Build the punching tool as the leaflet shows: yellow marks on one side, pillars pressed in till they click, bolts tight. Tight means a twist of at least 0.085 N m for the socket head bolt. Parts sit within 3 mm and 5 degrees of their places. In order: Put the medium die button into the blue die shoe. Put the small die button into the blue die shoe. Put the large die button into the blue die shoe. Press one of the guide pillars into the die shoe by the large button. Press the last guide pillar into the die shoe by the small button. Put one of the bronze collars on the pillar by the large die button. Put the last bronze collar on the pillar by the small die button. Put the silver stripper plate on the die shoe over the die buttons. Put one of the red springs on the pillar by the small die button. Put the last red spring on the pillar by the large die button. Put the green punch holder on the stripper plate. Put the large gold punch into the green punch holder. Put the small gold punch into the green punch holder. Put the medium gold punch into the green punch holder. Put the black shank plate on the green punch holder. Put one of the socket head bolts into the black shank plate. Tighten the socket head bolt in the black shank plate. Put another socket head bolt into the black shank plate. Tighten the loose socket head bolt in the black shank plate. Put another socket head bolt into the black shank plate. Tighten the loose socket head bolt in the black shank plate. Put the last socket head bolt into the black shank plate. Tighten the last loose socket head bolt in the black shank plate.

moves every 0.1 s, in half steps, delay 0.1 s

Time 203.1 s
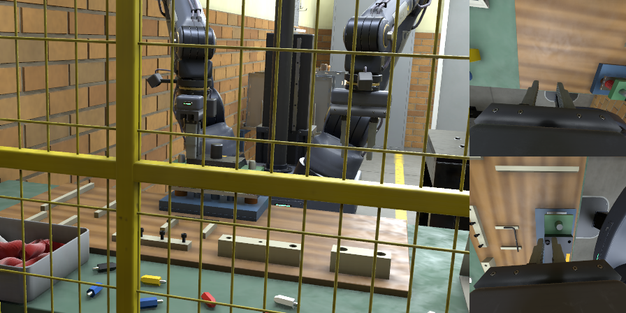C511 R482560554500600500507500600016e466466623 L563553532500600500404500526036e598468596

R500498502500382500500
R498500502500382500500
R500500502500382500500
R500500502500382500500
R500498502500382500500
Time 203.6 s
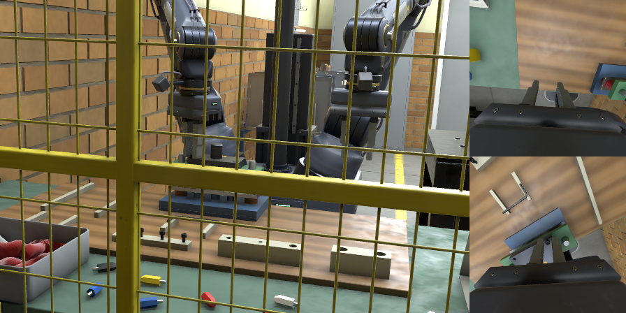C511 R482560554500600500418500557016e461468622 L563553532500600500404500526036e598468596

R498498502500382500500
R500498502500382500500
R500500502500382500500
R500500502500382500500
R498500502500382500500
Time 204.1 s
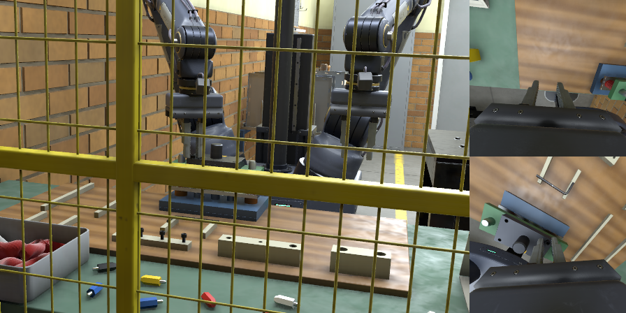C511 R482560554500600500414500448016e455469621 L563553532500600500404500526036e598468596

R500498502500382500500
R500498502500382500500
R500498502500384500500
R500500502500384500500
R500500502498384500500
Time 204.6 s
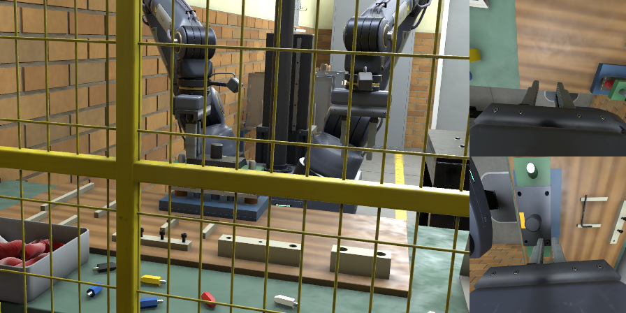C511 R482560554500600500500500400016e451471620 L563553532500600500404500526036e598468596

R500498502498382500500
R500498502500382500500
R500500502500384500500
R498500502500384500500
R498498502500390500500
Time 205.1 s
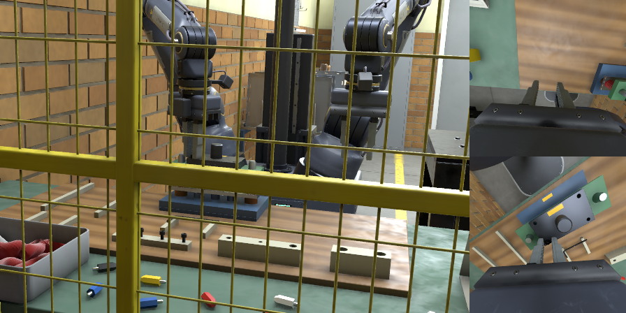C511 R482560554500600500586500449016e446474619 L563553532500600500404500526036e598468596

R500498502500428500500
R500500502500472500500
hold
R500498502500500500484
R500498502
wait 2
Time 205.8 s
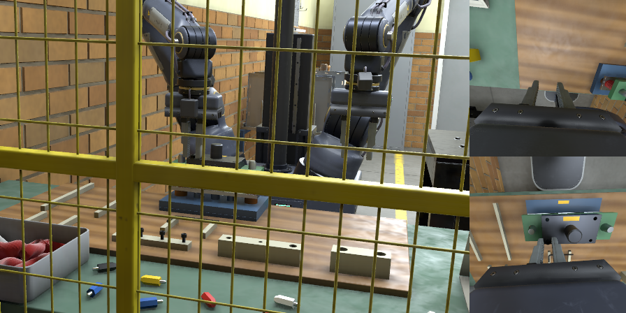C511 R482560554500600500598500480016e445475618 L563553532500600500404500526036e598468596

hold
hold
hold
hold
R500500502500546500500
R500500502500592500500
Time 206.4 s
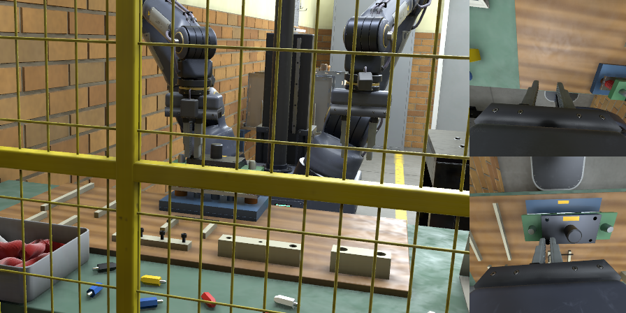C511 R482560554500600500595500469009e445474618 L563553532500600500404500526036e598468596

R500500502498614500500
R500500502500618500500
R500500502500616500500
R500500502500618500500
R500500502500618500500
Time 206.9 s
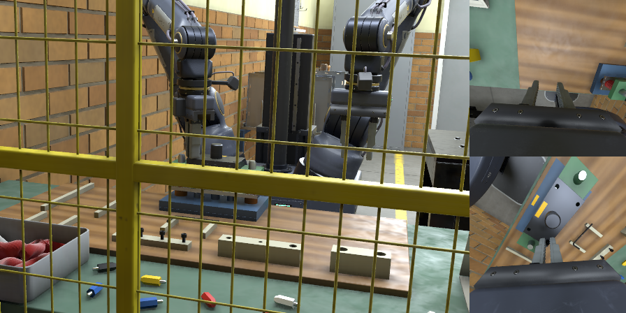C511 R482560554500600500533500406009e449472619 L563553532500600500404500526036e598468596

R500500502500618500500
R500500502500618500500
R500498502500618500500
R500500502500620500500
R500500502500618500500
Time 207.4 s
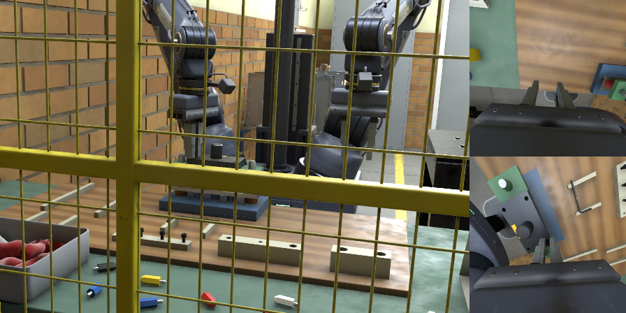C511 R482560554500600500436500423009e454470621 L563553532500600500404500526036e598468596

R500498502500618500500
R500498502500616500500
R500498502500618500500
R500498502500618500500
R500498502500620500500
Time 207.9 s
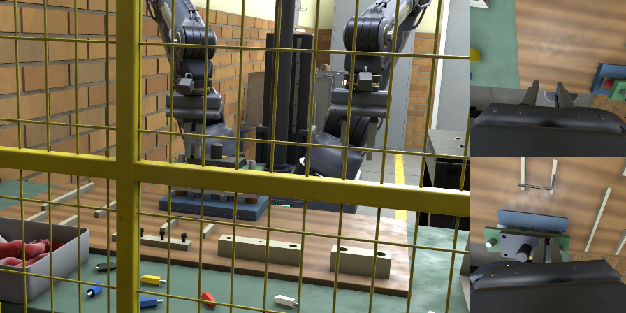C511 R482560554500600500404500526009e459468622 L563553532500600500404500526036e598468596

R500498502500618500500
R500498502500616500500
R500498502500618500500
R500498502500620500500
R498498502500618500500
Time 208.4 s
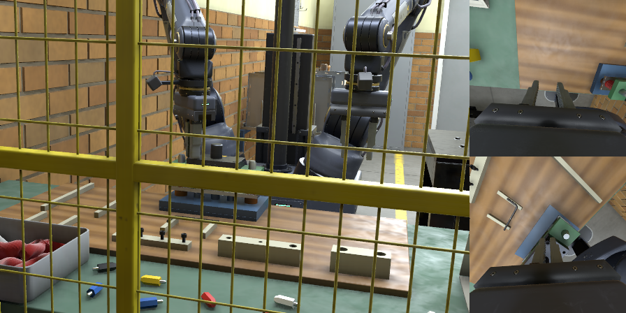C511 R482560554500600500473500596009e464467622 L563553532500600500404500526036e598468596

R498500502498620500500
R500500502498616500500
R500500502500620500500
R500500502500612500515
R498500502500570500506
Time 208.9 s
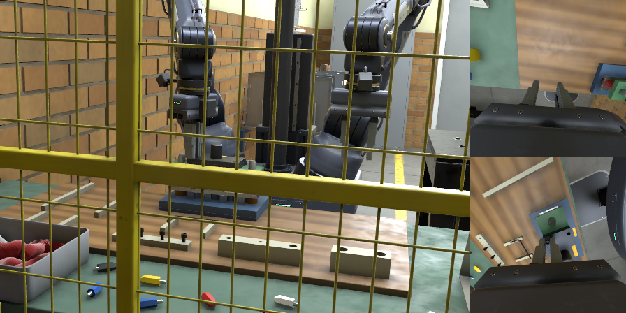C511 R482560554500600500568500573009e469466623 L563553532500600500404500526036e598468596

R498500502500532500500
hold
R500498502
hold
hold
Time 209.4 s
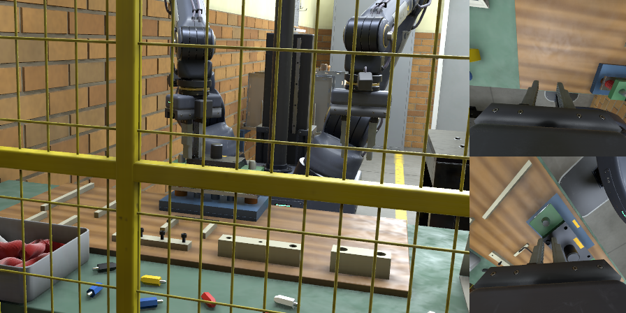C511 R482560554500600500578500563015e470466623 L563553532500600500404500526036e598468596

hold
R500484502
R498470502
R498466498500494500500
R497472492500484500503
R490486473500460500500
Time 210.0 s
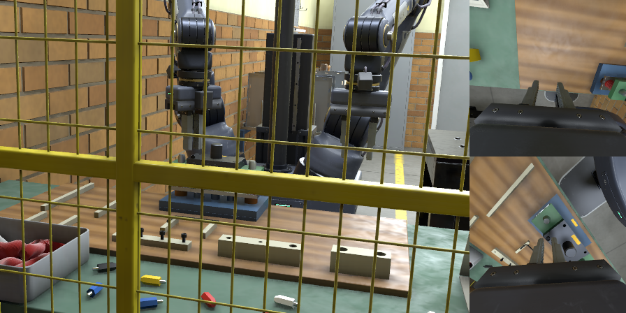C511 R481555553500600500575500567015e469465625 L563553532500600500404500526036e598468596

R485498458500438500505
R482506448500424500500
R482508450500422500500
R480508448498420500500
R480508448498422500503
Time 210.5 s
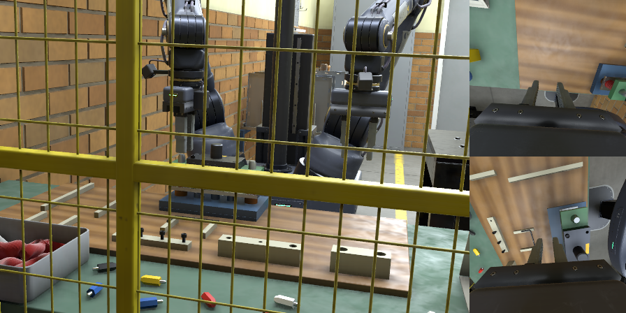C511 R477556541500600500522500598020e468469614 L563553532500600500404500526036e598468596

R480510448500422500500
R482510450500422500500
R482510450498422500500
R482512450498422500503
R480514450500422500500
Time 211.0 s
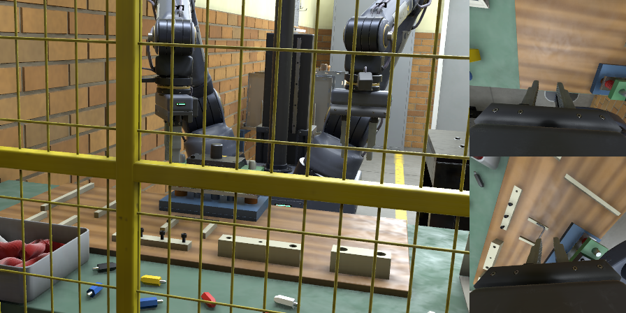C511 R472559527500600500454500589026e464476602 L563553532500600500404500526036e599468597

R482514450500422500500
R482516450500422500500
R482516450498422500500
R482520450498422500500
R483520452500424500500
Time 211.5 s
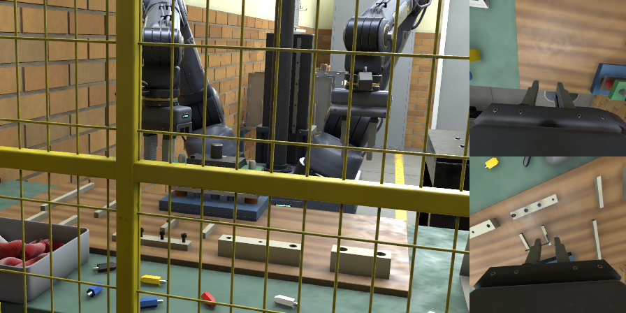C511 R468563514500600500408500539026e461486590 L563553532500600500404500526036e599468597

R483524454500422500500
R483528456500422500500
R486532460498422500500
R486536464498422500500
R490540471498424500500
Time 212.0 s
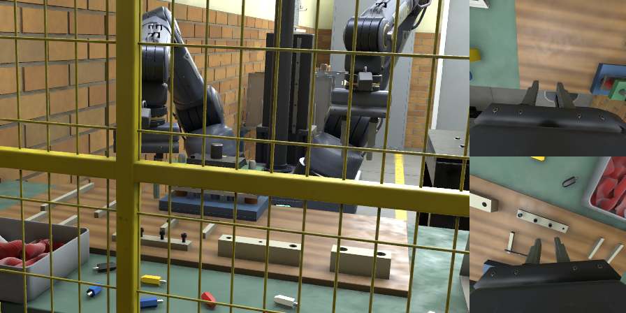C511 R464570503500600500402500478026e459496581 L563553532500600500404500526036e599468597

R493544481500432500500
R497534490500454500500
R500522498498476500500
R500508502498492500500
hold
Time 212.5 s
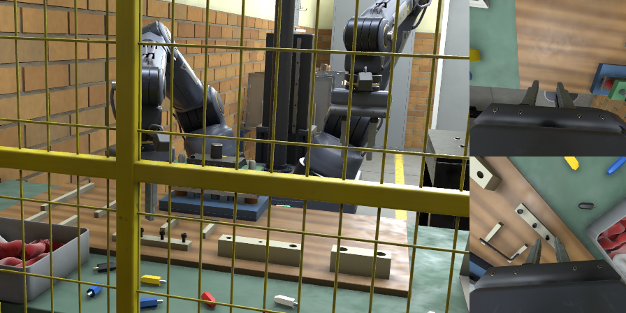C511 R463579499500600500420500439026e457504577 L563553532500600500404500526036e599468597

hold
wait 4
R500508502
R500518500
R500522502
R498516502
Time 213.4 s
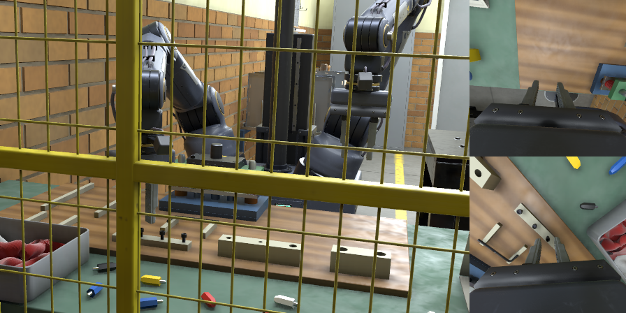C511 R463581499500600500420500440026e457506576 L563553532500600500404500526036e599468597

R498510502
hold
hold
R500498502500498500474
hold
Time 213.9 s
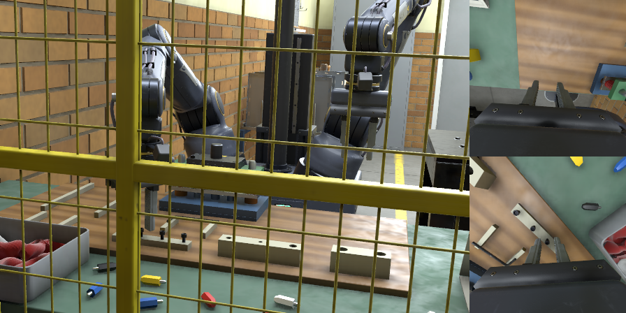C511 R463583499500600500420500440026e457506576 L563553532500600500404500526036e599468597

R500498502500500500500
hold
hold
hold
hold
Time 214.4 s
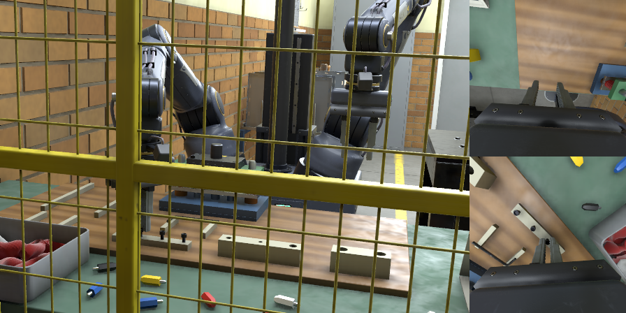C511 R463583499500600500420500439008e457506576 L563553532500600500404500526036e599468597

hold
R500490502
R501480504
R500466502500496500500
R501456504500490500500
R508442511500468500500
R516432522500442500500
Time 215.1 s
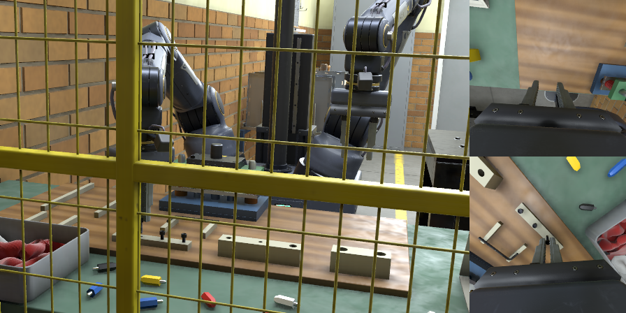C511 R463576499500600500424500435008e457503577 L563553532500600500404500526036e599468597

R524430537500428500500
R532434548500422500500e484454539
R539446557500422500500
R542452560500422500500
R546458564500422500500
